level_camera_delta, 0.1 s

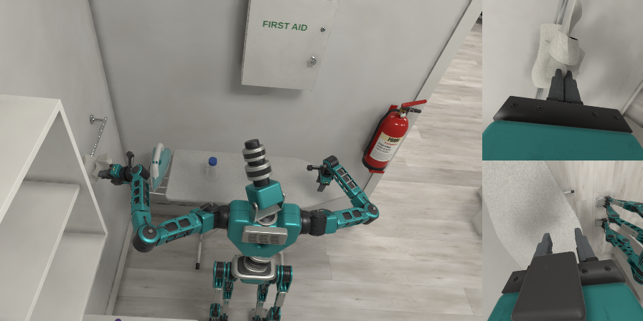R 565 1550 1210, 0 100 9, -2 9 -100, 47. L -489 1307 1013, -87 42 25, 47 88 13, 7. Camera 2576, 7 75 66, 100 -9 0

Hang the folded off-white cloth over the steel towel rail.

L501505500500500500499
